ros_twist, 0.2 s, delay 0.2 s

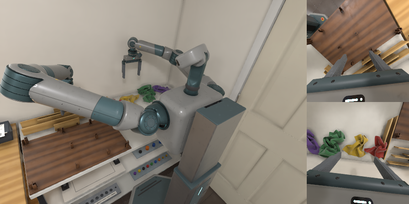R 718 -80 251, 0 0 -100, 0 100 0, 128. L 507 439 199, -1 0 -100, 51 86 -1, 87. Base. Camera -352 576 855, 63 -55 -56, -59 -80 12

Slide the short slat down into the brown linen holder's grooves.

right_twist: {linear: {x: 0.000, y: 0.000, z: 0.000}, angular: {x: 0.00, y: 0.00, z: 0.00}}
right_gripper: {position: 0.128}
left_twist: {linear: {x: 0.074, y: 0.014, z: -0.062}, angular: {x: 0.00, y: -0.01, z: -0.62}}
left_gripper: {position: 0.071}
cmd_vel: {linear: {x: 0.000, y: 0.000}, angular: {z: 0.00}}
